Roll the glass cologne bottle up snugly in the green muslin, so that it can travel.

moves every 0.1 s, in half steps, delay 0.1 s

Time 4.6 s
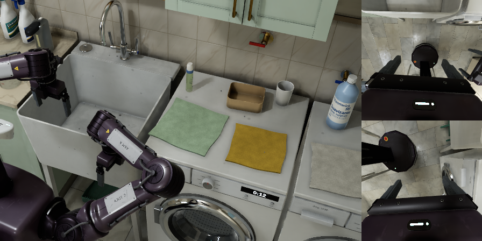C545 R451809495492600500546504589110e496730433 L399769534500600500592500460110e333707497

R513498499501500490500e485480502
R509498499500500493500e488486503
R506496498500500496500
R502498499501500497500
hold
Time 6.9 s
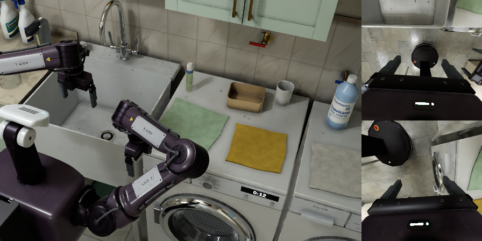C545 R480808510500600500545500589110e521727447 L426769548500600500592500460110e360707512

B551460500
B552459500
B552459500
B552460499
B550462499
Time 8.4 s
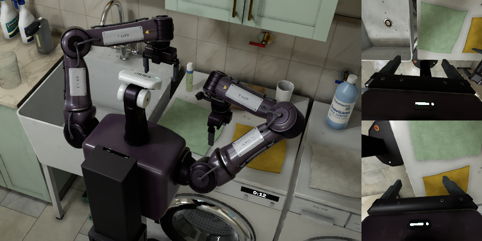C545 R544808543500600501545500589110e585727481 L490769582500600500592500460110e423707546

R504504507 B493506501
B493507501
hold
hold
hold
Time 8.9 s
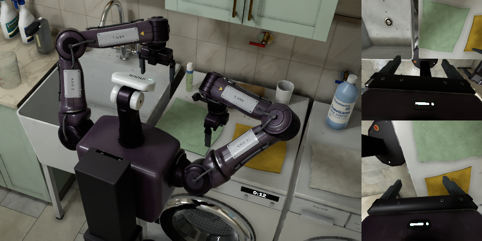C545 R542808543500600500545500589110e583727480 L487769581500600500592500460110e421707545

hold
hold
hold
hold
hold
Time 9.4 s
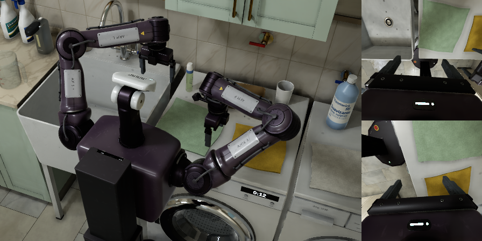C545 R542808543500600500545500589110e582727480 L488769582500600500592500460110e421707545

hold
hold
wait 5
B499501500
B497503500
B495504500
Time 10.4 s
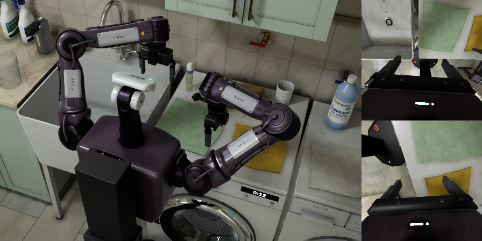C545 R542808543500600500545500589110e582727480 L488769582499600500592500460110e421707545

hold
L494502502500500500460 B501499500
L499506506502504499500
L503510505503510498500e492498495
L502510499505518497500e486496490
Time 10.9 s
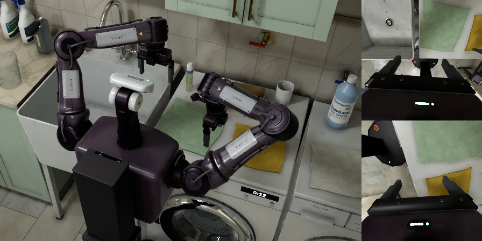C545 R542809543500600500546500589110e581727480 L487770582500600501591500458099e419707545

L497510499510522496500e483498496
L497518507511528495500
L502522511511532495500
L504524514512532497500
L506522513513532499500
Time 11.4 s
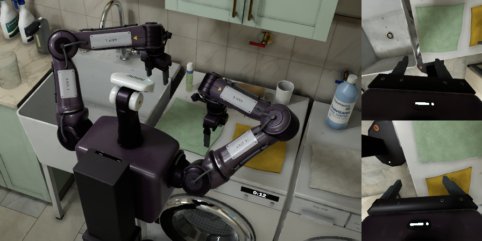C545 R542808543500600500546500589110e581727480 L488775584504599509577503437070e414708546

L505522511513534499500
L502520511513534499500
L501518513513532499500e490514518
L504520514514532500500e493518526
L504522514514532500500e493518526
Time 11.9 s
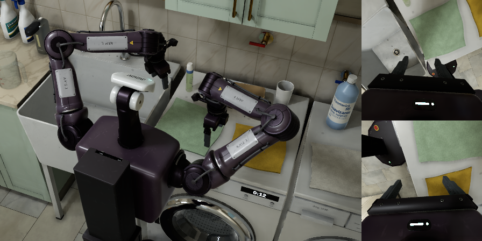C545 R542808542500600500546500589110e581727480 L490781588510598520554512416070e410711550

L504520514515532502500e495512518
L501520513515532502500
L504518514515530502500e495510515
L502518515514530503500e498514520
L503520517515530505500e498512515
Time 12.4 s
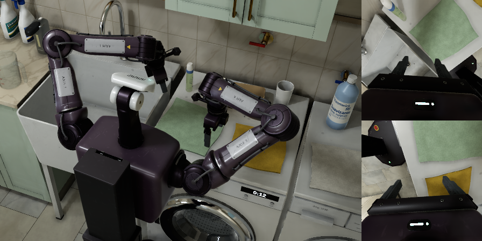C545 R542808543500600500546500589110e581727480 L492786592515594530526525407070e408715555

L505520516517530504500e499508510
L507518515518532505500e500512514
L505516516518530505500e498516520
L505516518518530505500
L506516517518530505500
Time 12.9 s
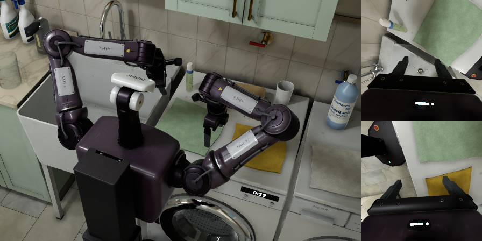C545 R542808543500600500546500589110e581727480 L494792597520590539497540409070e407718559

L507518515519528507500
L505518516519528507500
L505518516517528508500
L505518518518528510500
L505518518520528509500
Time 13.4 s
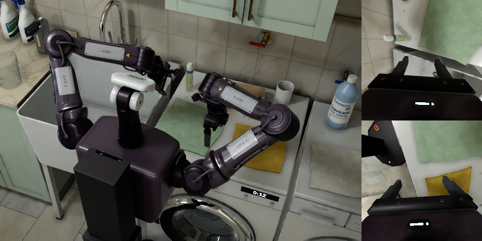C545 R542808543500600500546500589110e581727480 L497797602526584548469554421070e407719561

L506516517520528509500
L506516517520526509500
L506518517521526511500
L505516518521526511500e503518519
L505516518521526511500e501520521
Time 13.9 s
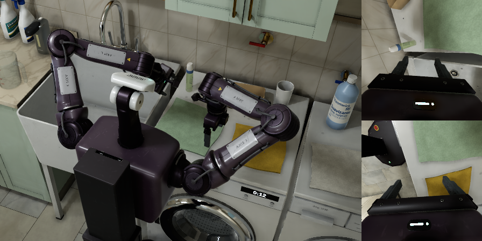C545 R542808543500600500546500589110e581727480 L499802607531577556445562444070e408722563

L505516518521526511500e503522519
L506514517522524512500e504524521
L507514519522524512500
L506514520522524512500
L506514520522522512500e506516517
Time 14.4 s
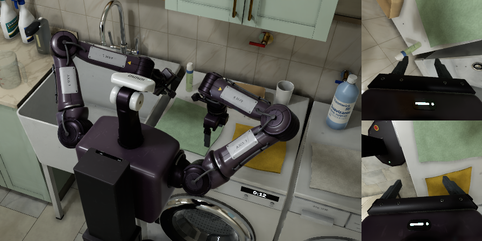C545 R542808543500600500546500589110e581727480 L501806613537569562428563472070e408727568

L506514517523522514500e503528524
L506514517523522514500e499534524
L507514519523522514500e499532522
L507512519523520514500e502520515
L506512520523520514500e502522515
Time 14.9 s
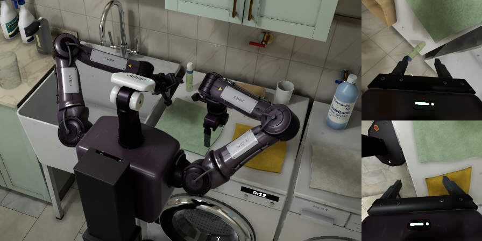C545 R542808543500600500546500589110e581727480 L504810618541561568417556499070e408733573

L507510519526520515500e497530518
L506510520526518515500e497534518
L507510519524518516500e496532517
L507510519524518516500e495532515
L506510520526518515500e494530513
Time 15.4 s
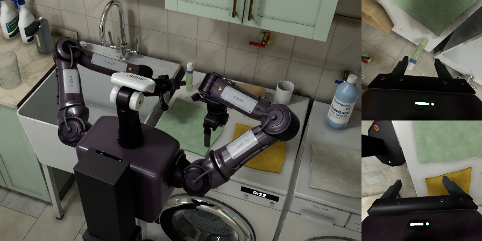C545 R542808543500600500546500589110e581727480 L507813623545552573412541526070e407740577

L506510520527518516500e496528512
L507508519525516517500e500526512
L509508518525514517500e502524511
L509508518527514516500e501522509
L505506516523514514500e500520507
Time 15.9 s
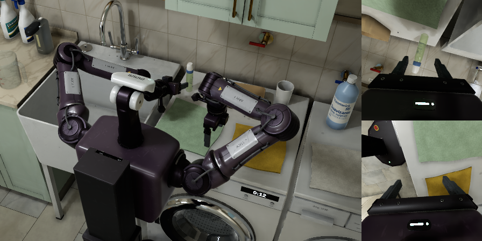C545 R542808543500600500546500589110e581727480 L510816630550540577414515548070e406749580

L502504515519510512500e499520506
L502502511513506509500e498514504
L500500504508504505500e500514504
hold
L497500499
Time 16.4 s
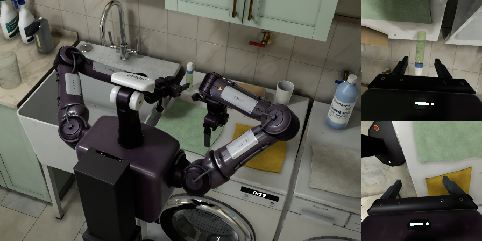C545 R542808543500600500546500589110e581727480 L511817633552534578417501555070e405752581

hold
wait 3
L496498498
L493498497
hold
hold
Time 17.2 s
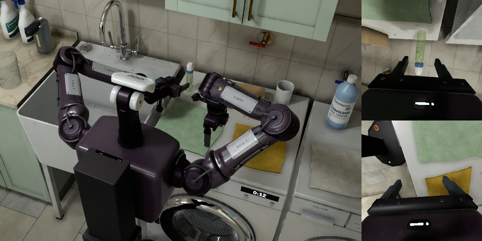C545 R542808543500600500546500589110e581727480 L510817633552534578417501555070e404753581

hold
L502502503
L507504507e506514506
L513506513e508524509
L516508521501500502500e518522510
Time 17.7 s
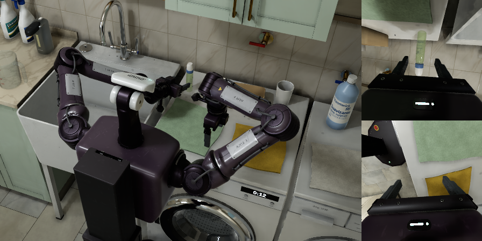C545 R542808543500600500546500589110e581727480 L512818635552534578417501555070e405755582

L522510527
L523510528
L524510530
L522512531
L518512529
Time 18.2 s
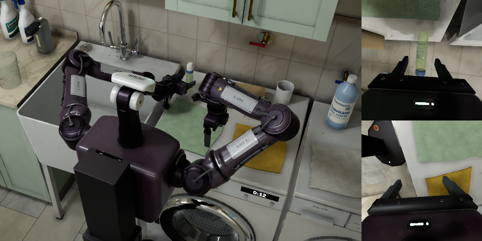C545 R542808543500600500546500589110e581727480 L519821643552534578417500555070e413759584

L512510523
L508506516
L504504510
L500502504
hold
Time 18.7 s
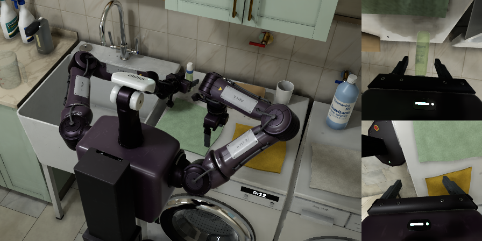C545 R542808543500600500546500589110e581727480 L522823647552534578417500555070e416760585

hold
L497498499500502500492
hold
hold
hold
hold
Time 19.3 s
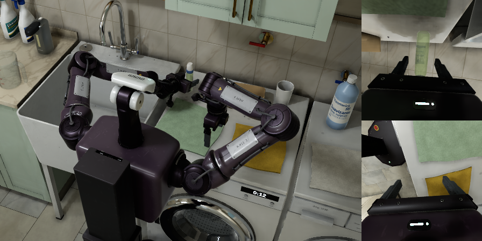C545 R542808543500600500546500589110e581727480 L522823647553535578417500556062e416760585

L496498498502500499492
hold
L497500499500500500492
hold
L499498498500500500492
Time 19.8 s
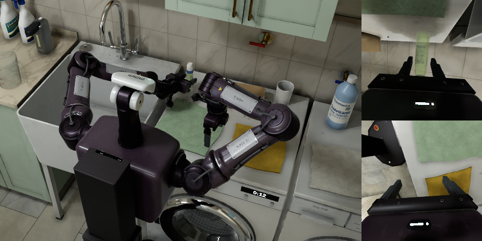C545 R542808543500600500546500589110e581727480 L522823647553534578417499556046e416760585

hold
L499498498500500500492
hold
L497500499500500500492
hold
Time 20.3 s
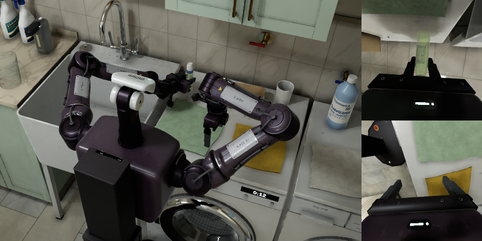C545 R542808543500600500546500589110e581727480 L522823647552534578417499556032e416760585

L497500499499500498492
hold
hold
L495490496500498500500
L496480493
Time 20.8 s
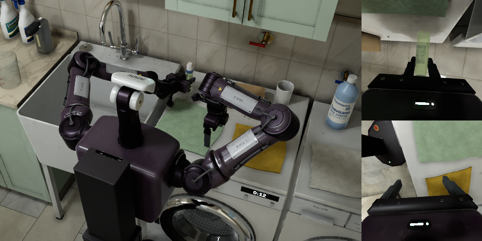C545 R542808543500600500546500589110e581727480 L522823647552534578417500556031e416760585

L495466492497498499500
L494462490494496499500e495484496
L493468488491492496500
L495482484485488495500
L495492482482486495500
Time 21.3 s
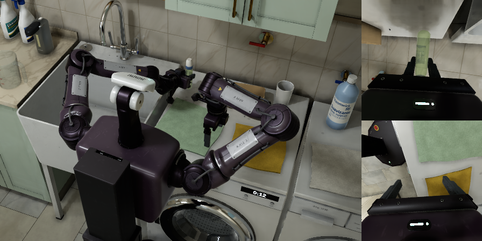C545 R542808543500600500546500589110e581727480 L521815645549538578415504552031e414758584

L494494480480484494500
L494494480480482494500
L493496478480482494500
L494498475478484495500
L497496473478484495500
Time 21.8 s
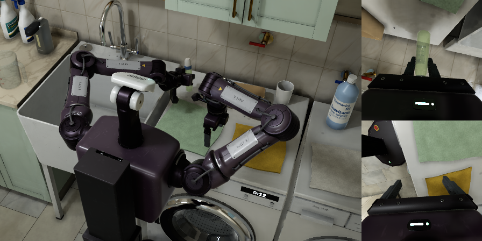C545 R542808543500600500546500589110e581727480 L520815639540551576408518536031e418760585

L497496473481484496500
L497498473481484496500
L497498473480482494500
L496498472480482494500
L495498470478484495500
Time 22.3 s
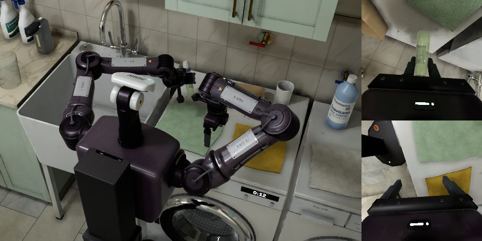C545 R542808543500600500546500589110e581727480 L520814633532563571406527518031e423760585

L497500469478484495500e524492497
L496500472480484494500e523484495
L497498473480484494500e524474492
L497500473480484494500e522472491
L496500472480484494500e522472491
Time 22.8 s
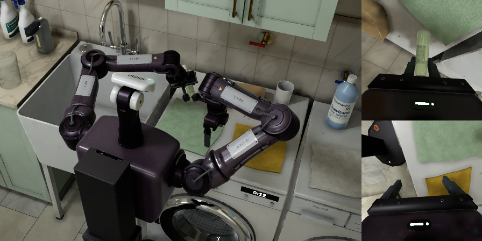C545 R542808543500600500546500589110e581727480 L520815625525575562406534497031e429757584

L495502470478484495500e518474491
L497502469478484495500e518478491
L497502469480484494500e517476489
L498502471480484494500e515478490
L498502471480484494500e514482491
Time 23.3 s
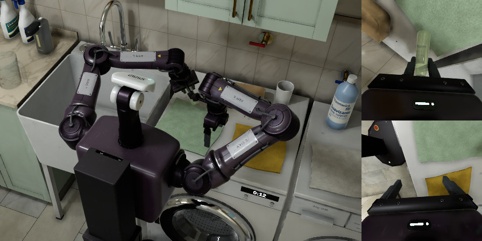C545 R542808543500600500546500589110e581727480 L520815616520585548411536474031e432749581

L498504471478484495500e514484491
L500506469478484495500e511484491
L500504467480484494500e511484491
L499506468480484494500e509484492
L499506468480484494500e506486494
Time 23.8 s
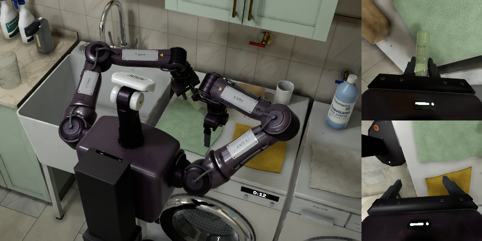C545 R542808543500600500546500589110e581727480 L520817608519593533418533453031e434744579

L498506471480484494500e506490494
L500508469478484495500e504494495
L500510469478484495500e503502501
L500510469480484494500
L499512468480484494500
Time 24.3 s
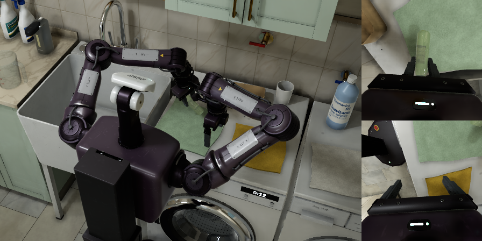C545 R542808543500600500546500589110e581727480 L521820600520597517429526435031e433743579

L499512468480484494500
L500512469480484494500
L498512471477484493500
L499512472477484493500
L499516472480484494500
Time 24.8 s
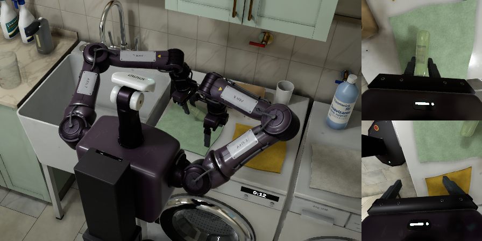C545 R542808543500600500546500589110e581727480 L521823593523597502440516422031e431748581

L500522474482486495500
L498530475482486495500
L497538481483488496500
L498538485488492496500
L498530489492494498500
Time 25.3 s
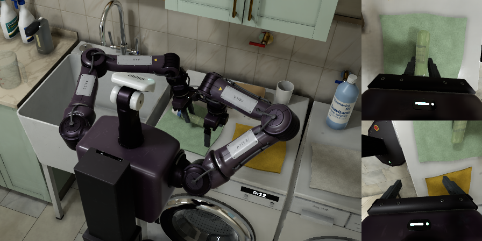C545 R542808543500600500546500589110e581727480 L521832586529595487452503412031e427759585

L497518492494496499500
L497508495
hold
hold
hold
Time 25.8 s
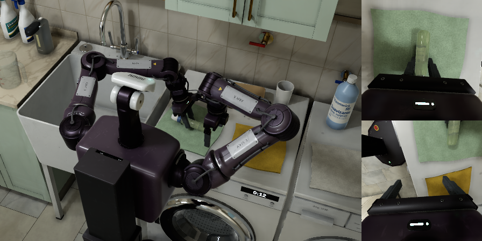C545 R542808543500600500546500589110e581727480 L521836584530594485454500411031e427761585

L497502499
L497506499
L497508499
L499506498
L498504497
L496504498
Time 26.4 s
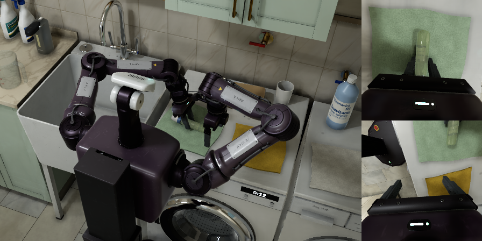C545 R542808543500600500546500589110e581727480 L521838584530594485454500411031e427762585

hold
hold
hold
L497500499500498500519
hold
hold
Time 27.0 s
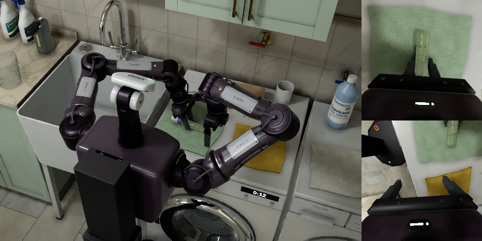C545 R542808543500600500546500589110e581727480 L521838584530594485455500411031e427762585

hold
hold
hold
hold
hold
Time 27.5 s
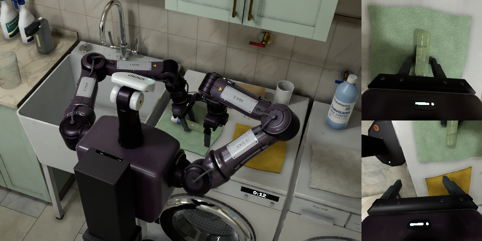C545 R542808543500600500546500589110e581727480 L521838584530594485455500411050e427762585

R496502500500500500460 L497490499500500500515
R493506504500500500460 L497482499
R488512507502500499460 L496474500503500501500e504478495
R485516510 L493468500
R482520509502500499460 L490462499501500502500
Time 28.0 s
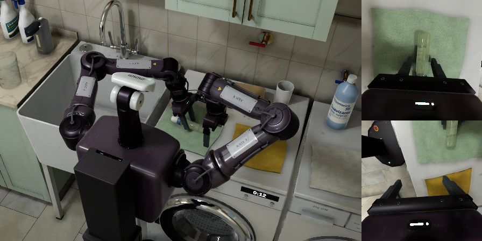C545 R540810544500600501546499589101e581728483 L521834585530594486455501411061e426758585

R481524512502500499472 L486464500502500503500
R481526512502500499500 L481476500503500505500
R482526513503500498500 L478490499504500507500
R482526513 L472498496506500510500
R481524512 L464500492507500512500e500474493
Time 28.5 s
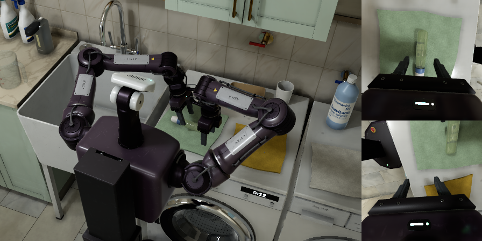C545 R536817548501600502546497589066e579729490 L517828585525596489455501411065e425754584

R481522512502500499500 L456500487507500512500e492468491
R481524512503500498500 L452498483508500509500e485470491
R480524510 L449498480508500509500e484470489
R482524509503498501500 L451498479507500512500e490468488
R483526511 L456500478507500512500e495472489
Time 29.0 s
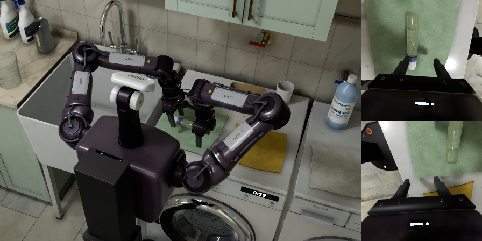C545 R532824551502600504546496589066e578730496 L506828581516599496455504411065e421747581

R483528511502500499500 L461502480507500512500e497470488
R482526509 L465506482506500510500e503472486
R481526507 L470510483505500508500e505482492
R482526509 L478520483504500507500e507498500
R485526510 L482530486503500505500e509508504
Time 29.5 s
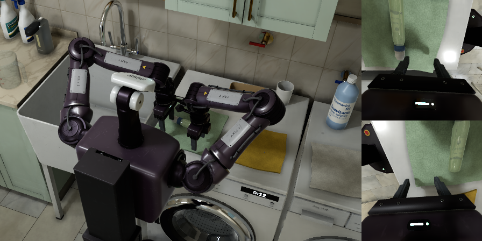C545 R527832554502600505545495589066e575733504 L496829576506600503455505411065e420740578

R486524509 L484534489502500503500e508510505
R487518506 L487530491502500503500
R488512503 L490522492502500503500
R491508501 L494514494
L495506496
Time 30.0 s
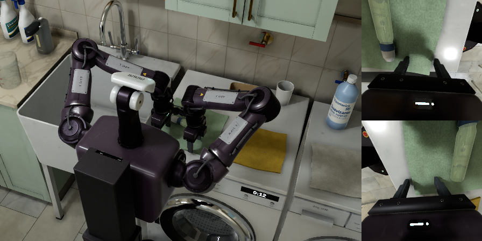C545 R525837556502600505545495589066e573735508 L493837573502600505455505411065e422742579

R497500499
hold
hold
R498504497 L501504497
R498510494 L503508493500498500500
R500510496 L501508494
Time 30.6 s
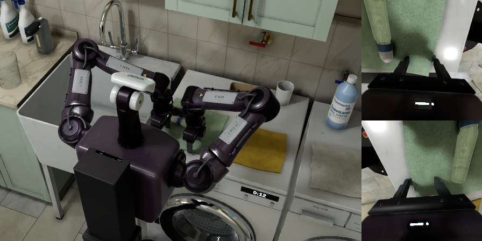C545 R524838556502600505545495589066e573736509 L493838573502600505455505411065e422743580

R499508498 L498506497
R497506499 L496506498
L498504497
hold
hold
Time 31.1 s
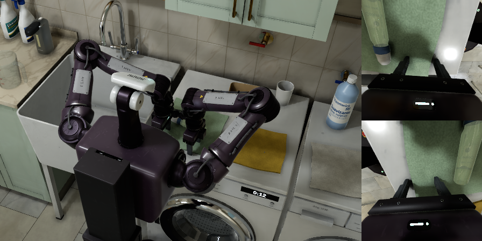C545 R524840555502600505545495589066e573737509 L493840572502600505455505411065e423744580

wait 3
R496502498
hold
hold
R496502500500500500476 L498502501500500500476
R497504502 L499502503
R501504509 L502502506
R505506516 L503504512
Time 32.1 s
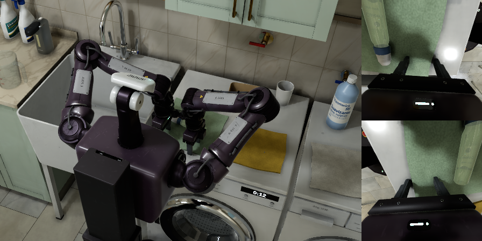C545 R525840556502600505545494589047e573737510 L494840573502600505455505411060e424744580

R505504511e495498503 L504502514
R504504510 L504502510500500500500
hold
hold
hold
R499504503498500501490 L497502502500500500490
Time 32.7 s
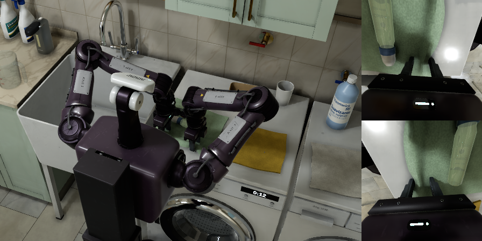C545 R526840558502600505545494589041e572736510 L495840575502600505455506411041e425744580

R499504503498500501490 L498502504500500500490
R503504508499500498490 L501502509500500500490
R506504513 L504502514
R506506513498500501490 L505502516
R506506513498500501490 L503504512498500501490
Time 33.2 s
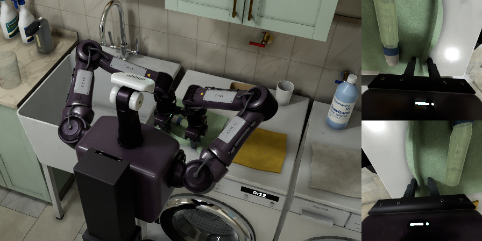C545 R527840560503600505545494589031e572736510 L496840577502600506455506411031e425744580

R504504510500500500490 L504504510500500500490
L502502506500500500490
R501506502500502500490
R499506498497502499490 L497502499500500500490
R498506497497500499490 L496504498500500500490
